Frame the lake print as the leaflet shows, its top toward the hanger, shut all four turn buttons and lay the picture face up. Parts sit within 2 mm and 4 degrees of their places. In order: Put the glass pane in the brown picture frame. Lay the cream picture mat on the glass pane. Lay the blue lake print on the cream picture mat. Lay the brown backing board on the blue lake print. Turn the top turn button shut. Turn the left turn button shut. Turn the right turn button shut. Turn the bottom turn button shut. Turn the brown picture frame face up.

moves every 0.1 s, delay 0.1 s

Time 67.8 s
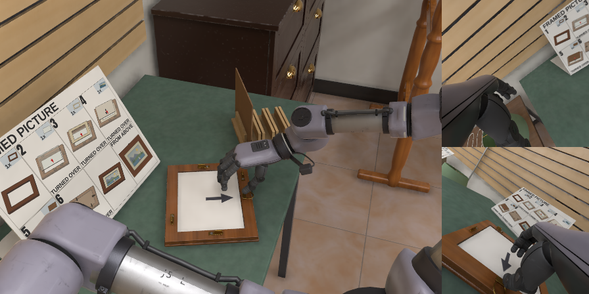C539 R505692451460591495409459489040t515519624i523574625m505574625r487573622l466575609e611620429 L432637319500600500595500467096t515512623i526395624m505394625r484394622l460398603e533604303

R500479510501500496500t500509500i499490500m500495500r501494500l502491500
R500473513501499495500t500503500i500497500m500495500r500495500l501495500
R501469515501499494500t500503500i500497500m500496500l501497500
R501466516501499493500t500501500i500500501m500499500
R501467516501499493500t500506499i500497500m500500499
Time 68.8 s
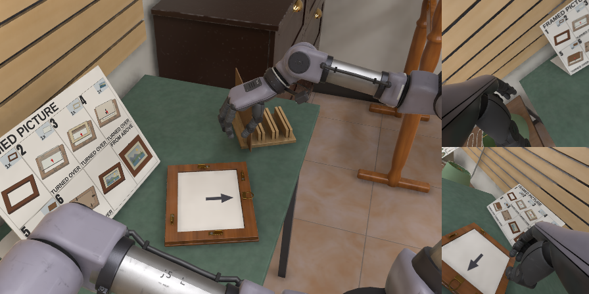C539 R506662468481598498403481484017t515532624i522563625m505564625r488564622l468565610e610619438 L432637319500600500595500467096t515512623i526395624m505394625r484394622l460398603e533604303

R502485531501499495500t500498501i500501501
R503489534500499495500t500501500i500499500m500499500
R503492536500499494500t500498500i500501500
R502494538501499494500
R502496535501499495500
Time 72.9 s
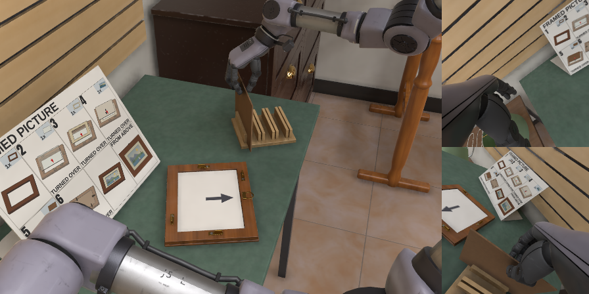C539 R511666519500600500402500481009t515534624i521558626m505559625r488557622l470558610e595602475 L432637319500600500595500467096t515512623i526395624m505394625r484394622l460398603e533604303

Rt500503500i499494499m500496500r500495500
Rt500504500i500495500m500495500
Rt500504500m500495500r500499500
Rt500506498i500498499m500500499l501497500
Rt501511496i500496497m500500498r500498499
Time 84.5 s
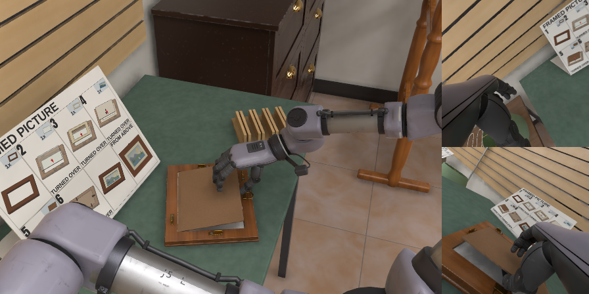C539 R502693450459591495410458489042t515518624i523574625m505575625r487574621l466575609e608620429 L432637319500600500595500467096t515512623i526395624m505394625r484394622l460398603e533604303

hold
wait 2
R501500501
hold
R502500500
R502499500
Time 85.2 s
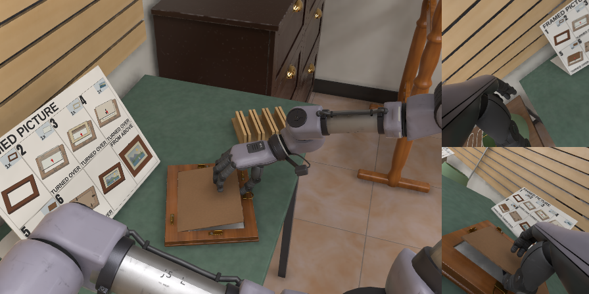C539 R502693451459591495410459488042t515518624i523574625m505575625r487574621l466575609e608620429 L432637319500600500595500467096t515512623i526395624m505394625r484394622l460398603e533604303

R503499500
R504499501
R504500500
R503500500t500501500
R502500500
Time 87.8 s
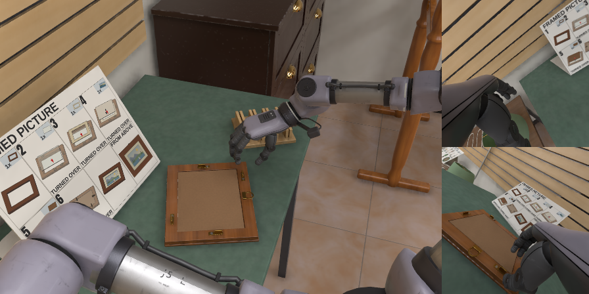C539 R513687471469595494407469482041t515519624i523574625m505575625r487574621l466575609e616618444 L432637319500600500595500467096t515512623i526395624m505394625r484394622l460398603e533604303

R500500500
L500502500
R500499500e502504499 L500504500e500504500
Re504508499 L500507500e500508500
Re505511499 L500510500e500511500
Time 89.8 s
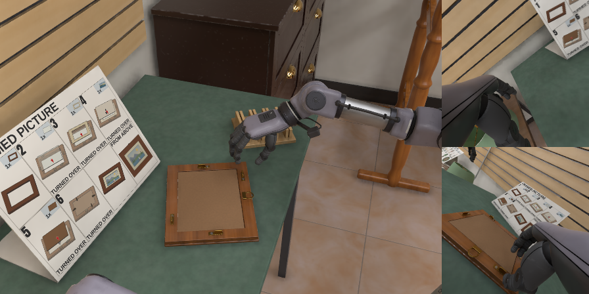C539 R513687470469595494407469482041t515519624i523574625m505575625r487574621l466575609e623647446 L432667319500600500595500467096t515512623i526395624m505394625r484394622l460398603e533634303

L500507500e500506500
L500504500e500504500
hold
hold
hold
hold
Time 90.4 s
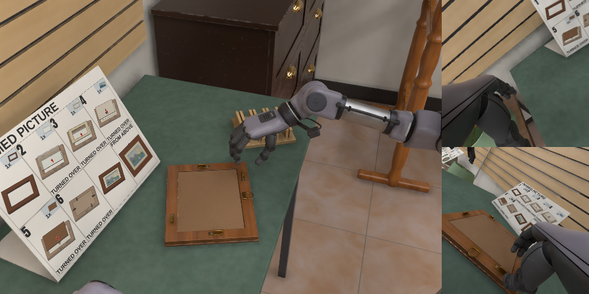C539 R513687470469595494407469482041t515519624i523574625m505575625r487574621l466575609e624650447 L432670319500600500595500467096t515512623i526395624m505394625r484394622l460398603e533637303

Rt503502500i500503500m500500501
Rt525513499i501516500m500511503r500504501
Rt547535488i505545491m500537502r499515502l498509499
Rt547554471i506553481m500557491r496548493l496521496
Rt522563458i505542478m500555481r494560479l492536485
Rt492552462i503524481m500540475r495547476l492535479
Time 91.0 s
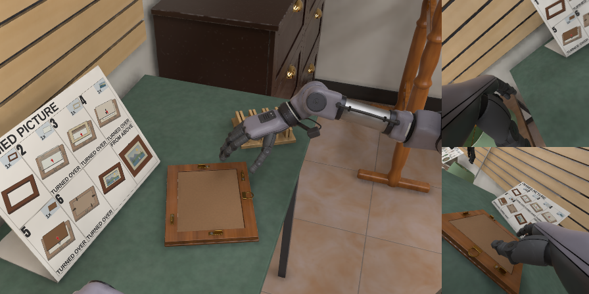C539 R513687470469595494407469482047t570562605i528625613m505624623r484610620l463591606e624650447 L432670319500600500595500467096t515512623i526395624m505394625r484394622l460398603e533637303

Rt484530478
Rt492508495i500501500m500503497r500502498l499506494
Rt499493506i498479518m500483512r501492507l500499501
Rt495479513i494447529m500430520r504458520l503485511
Rt483467512i492427522m500402486r508415502l512443512
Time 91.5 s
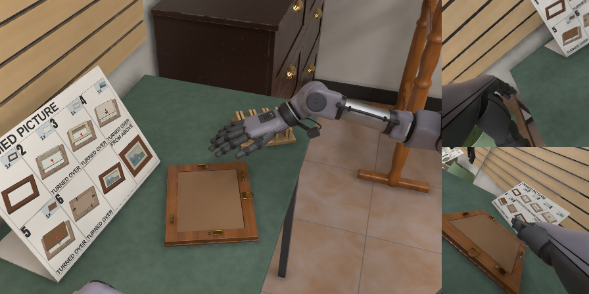C539 R513687470469595494407469482021t559597580i528627613m505637614r481635607l457617590e624650447 L432670319500600500595500467096t515512623i526395624m505394625r484394622l460398603e533637303

Rt471458502i493432506m500421457r507414464l516424482
Rt469463494m500466457r503449449l511442460
Rt481478493r501486464l504478465
Rt490490495i500495498m500498493
Rm500500496r500499495l500499494
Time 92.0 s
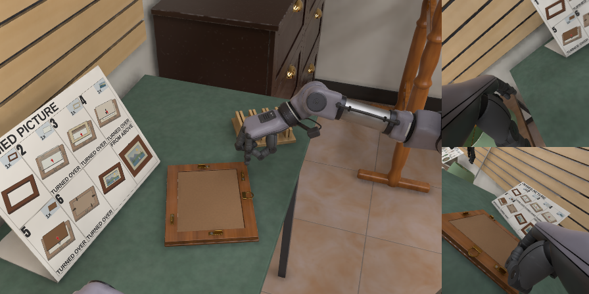C539 R513687470469595494407469482000t525546584i521550625m505544578r489540569l473537565e624650447 L432670319500600500595500467096t515512623i526395624m505394625r484394622l460398603e533637303

R500501500500500499500t497498498m500500497r500500498l500500496
R501502501t499499498i500498500l500501497
R500503501501500499500
R500505501501500499500
R500508500500500498500i500501501
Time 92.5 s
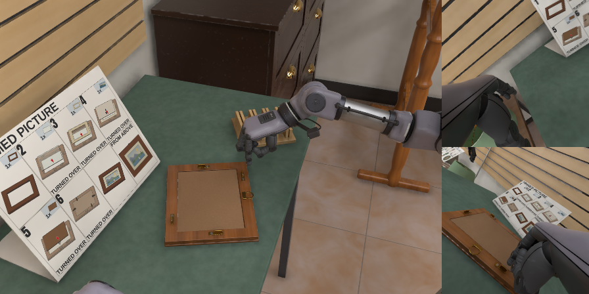C539 R513688471471595495406470482000t521544580i520546624m505543575r489540566l473538560e623650447 L432670319500600500595500467096t515512623i526395624m505394625r484394622l460398603e533637303

R501510501500500497500
R501511502501500498500
R501511501501500498500
R501510500
R501509500
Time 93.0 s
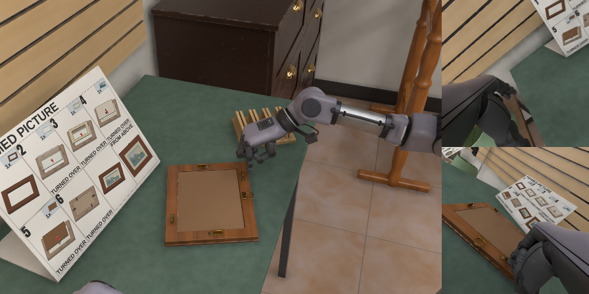C539 R514694471475597495405474481000t521544580i520546624m505543575r489540566l473538560e622650446 L432670319500600500595500467096t515512623i526395624m505394625r484394622l460398603e533637303

R500507501
R500505500
R500503500
hold
hold
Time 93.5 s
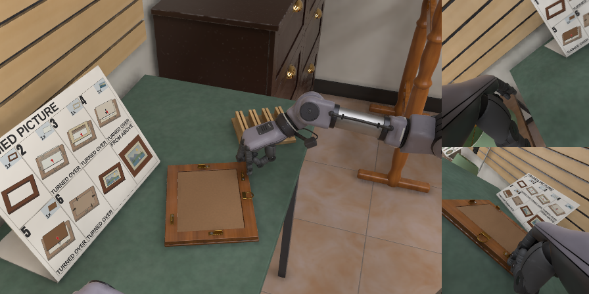C539 R514697471475597495405474481000t521544580i520546624m505543575r489540566l473538560e621650445 L432670319500600500595500467096t515512623i526395624m505394625r484394622l460398603e533637303

hold
R498500499
R497500498
R496500499
R496500501
R496500503
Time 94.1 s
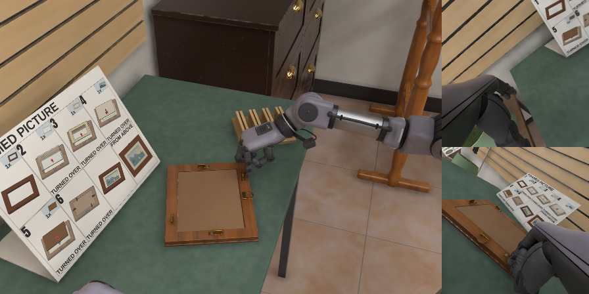C539 R513697471475597495405474481000t521544580i520546624m505543575r489540566l473538560e620650444 L432670319500600500595500467096t515512623i526395624m505394625r484394622l460398603e533637303

R496500503
R496500502
R496500501
R495500500i500502501
R495499500
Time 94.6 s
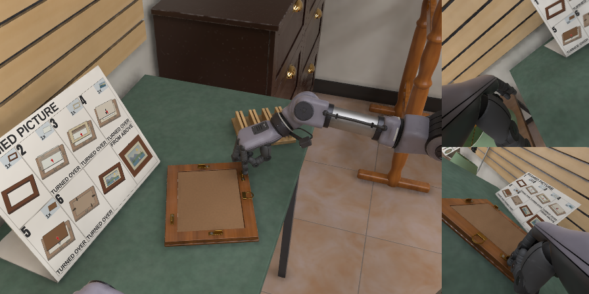C539 R511697472475597495405474481000t521544580i520545624m505543575r489540566l473538560e617650445 L432670319500600500595500467096t515512623i526395624m505394625r484394622l460398603e533637303

R494499499i500503501
R494500499i500503501
hold
Ri500503501
Ri500503501
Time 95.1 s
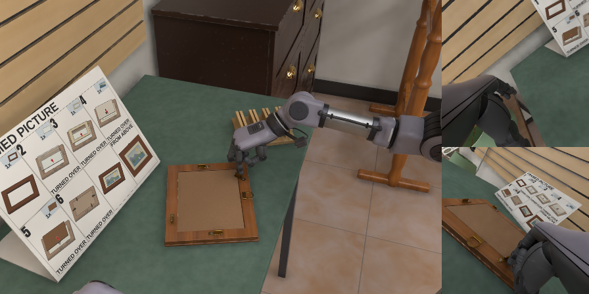C539 R508697472475597495405474481000t521544580i520546624m505543575r489540566l473538560e615651445 L432670319500600500595500467096t515512623i526395624m505394625r484394622l460398603e533637303

hold
Ri500503501
hold
hold
Ri500503501
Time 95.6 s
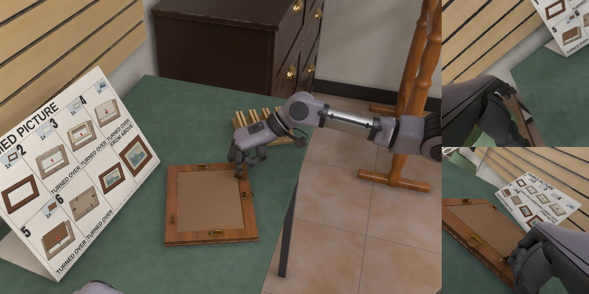C539 R508697472475597495405474481000t521544580i521548625m505543575r489540566l473538560e615651444 L432670319500600500595500467096t515512623i526395624m505394625r484394622l460398603e533637303

hold
hold
Ri500499500
hold
hold
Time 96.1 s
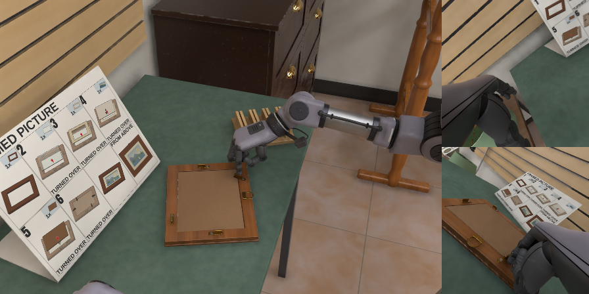C539 R508697472475597495405474481000t521544580i521549625m505543575r489540566l473538560e615651444 L432670319500600500595500467096t515512623i526395624m505394625r484394622l460398603e533637303

R499500499i500498499
R497499498
R496499498
R496500497i500502501
R497500496
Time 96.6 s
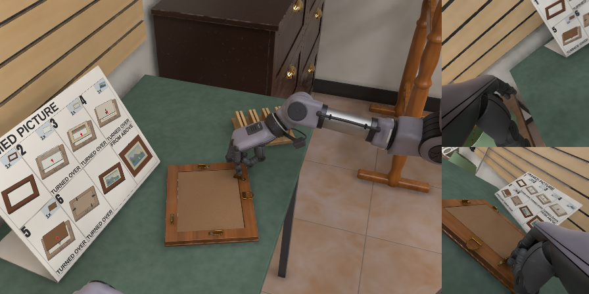C539 R507697471475597495405474481000t521544580i520546624m505543575r489540566l473538560e614651444 L432670319500600500595500467096t515512623i526395624m505394625r484394622l460398603e533637303

R497500496i500501501
R497500497
R498500498
hold
R500500499
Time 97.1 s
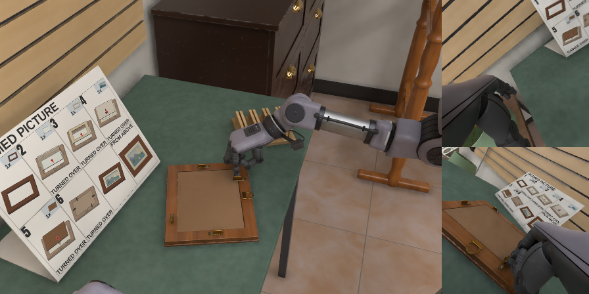C539 R506697470475597495405474481000t521544580i520546624m505543575r489540566l473538560e612651442 L432670319500600500595500467096t515512623i526395624m505394625r484394622l460398603e533637303

hold
hold
hold
R499497500
R499493501
R499490503
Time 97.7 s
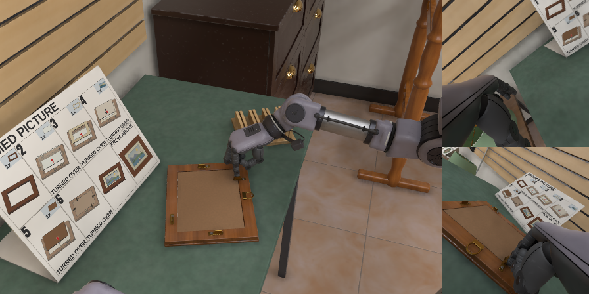C539 R506696469475597495405474481000t521544580i520547624m505543575r489540566l473538560e612651442 L432670319500600500595500467096t515512623i526395624m505394625r484394622l460398603e533637303

R498489504
R491492507
R485497509
R482499511
R481500512
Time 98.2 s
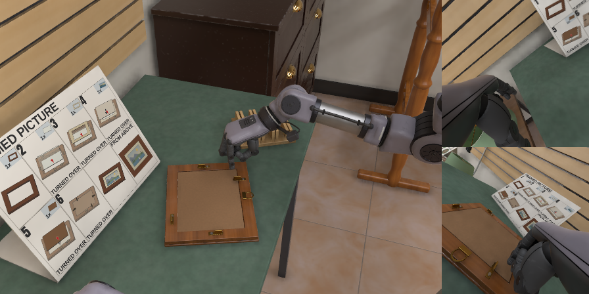C539 R502692472475597495405474481000t521544580i520547625m505543575r489540566l473538560e609650445 L432670319500600500595500467096t515512623i526395624m505394625r484394622l460398603e533637303

R481501511
R480501510
R480501510
R481500511
R482499511
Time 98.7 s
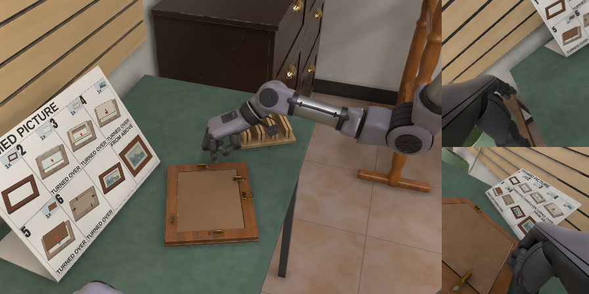C539 R491693478475597495405474481000t521544580i520547625m505543574r489540566l473538560e596648449 L432670319500600500595500467096t515512623i526395624m505394625r484394622l460398603e533637303

R482500511
R487505508
R494510504
R498510500
R499508499
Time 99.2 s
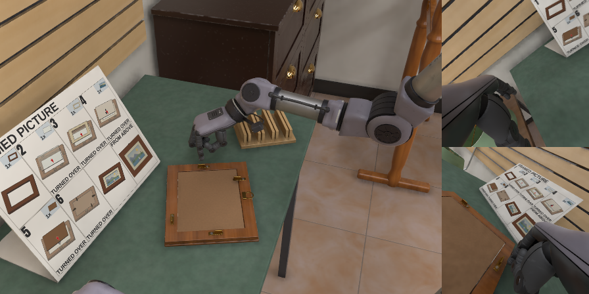C539 R483695483475597495405474481000t521544580i520547625m505543574r489540566l473538560e587644452 L431670319500600500595500467096t515512623i526395624m505394625r484394622l460398603e533637303

hold
R500501500
hold
hold
R499499499
R498499498
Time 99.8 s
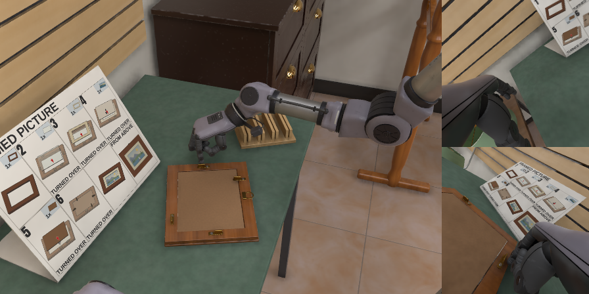C539 R483697483475597495405474481000t521544580i520547625m505543574r489540566l473538560e587644452 L432670319500600500595500467096t515512623i526395624m505394625r484394622l460398603e533637303

R498499496
R498500495
R498500495
R499500495i500498499
R500500495
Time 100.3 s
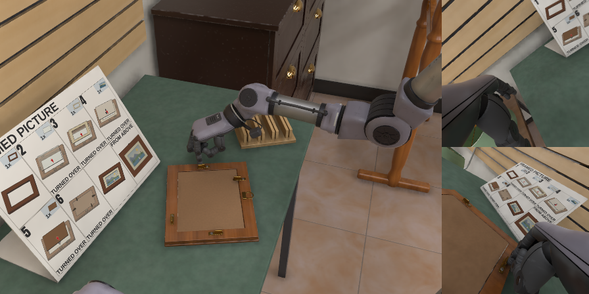C539 R482697481475597495405474481000t521544580i520547624m505543574r489540566l473538560e586644450 L432670319500600500595500467096t515512623i526395624m505394625r484394622l460398603e533637303

R500500495
R501500494
R501500494
R502501494i500501501
R502501495
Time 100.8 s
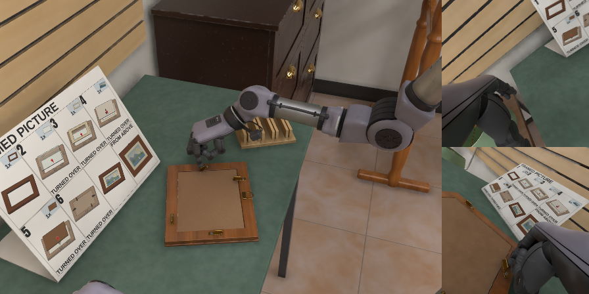C539 R482696478475597495405474481000t521544580i520545624m505543574r489540566l473538560e587645448 L432670319500600500595500467096t515512623i526395624m505394625r484394622l460398603e533637303

R503500496i500499500
R503500496i500501500
R503501496
R503501497
R504500498i500502501
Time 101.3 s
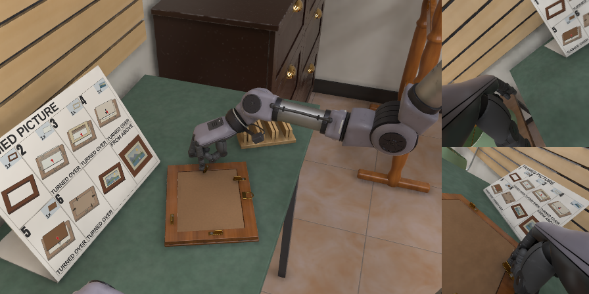C539 R484697476475597495405474481000t521544580i520546624m505543574r489540566l473538560e588646446 L432670319500600500595500467096t515512623i526395624m505394625r484394622l460398603e533637303

R503499498i500503501
hold
Ri500501500
R501500500
R501500500i500502501
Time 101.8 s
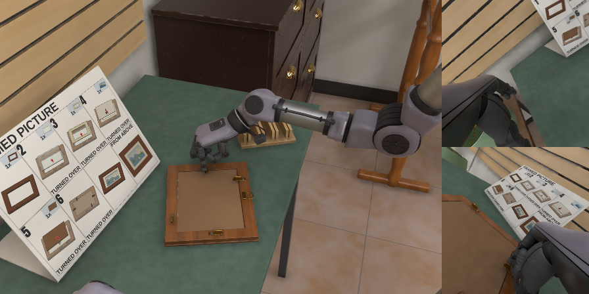C539 R485697475475597495405474481000t521544580i520547625m505543574r489540566l473538560e590647445 L432670319500600500595500467096t515512623i526395624m505394625r484394622l460398603e533637303

Ri500503501
hold
Ri500501500
R501500500i500499500
R502500500i500501500
Ri500501500
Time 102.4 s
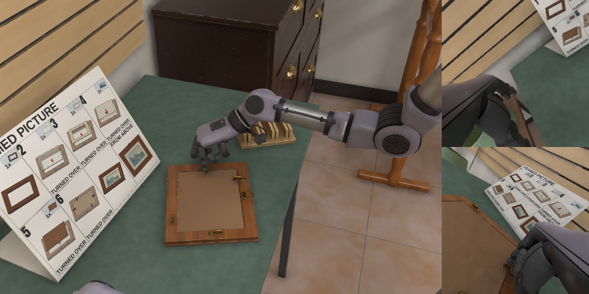C539 R485697475475597495405474481000t521544580i520547625m505543574r489540566l473538560e590647445 L432670319500600500595500467096t515512623i526395624m505394625r484394622l460398603e533637303

Ri500499500
Ri500497499
hold
R501500499i500498499
Ri500498499
R502500499
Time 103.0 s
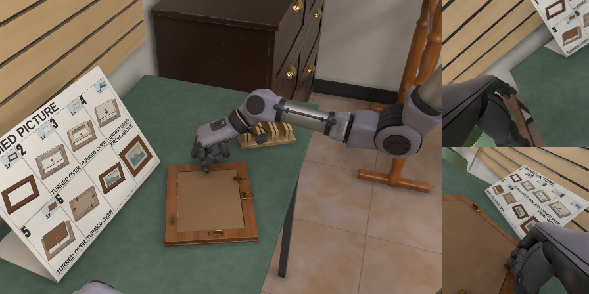C539 R485696475475597495405474481000t521544580i520547624m505543574r489540566l473538560e590647445 L432670319500600500595500467096t515512623i526395624m505394625r484394622l460398603e533637303

hold
hold
hold
R499497501
R498494502
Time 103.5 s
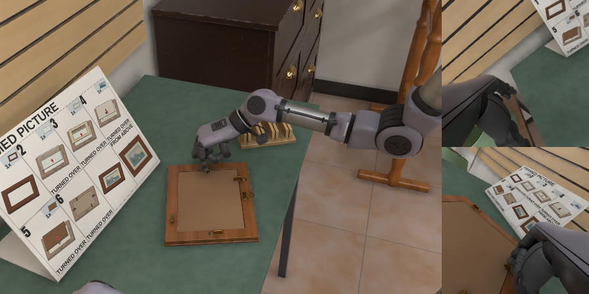C539 R486696475475597495405474481000t521544580i520547624m505543574r489540566l473538560e591647445 L432670319500600500595500467096t515512623i526395624m505394625r484394622l460398603e533637303

R497491501
R497491498i500498500
R498493490500498500500i500499500
R501496481500496500500i500501500
R504498477500495500500i500502501
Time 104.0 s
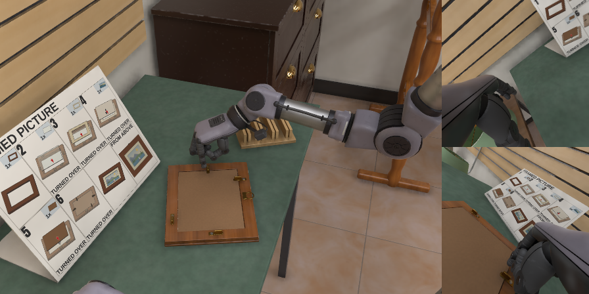C539 R485692472475597495406474479000t521544580i520545624m505543574r489540566l473538560e590647444 L432670319500600500595500467096t515512623i526395624m505394625r484394622l460398603e533637303

R505500476500494500500
R503500477500494500500
R503501477499495500500
R503500477499495500500
R504499477500494500500
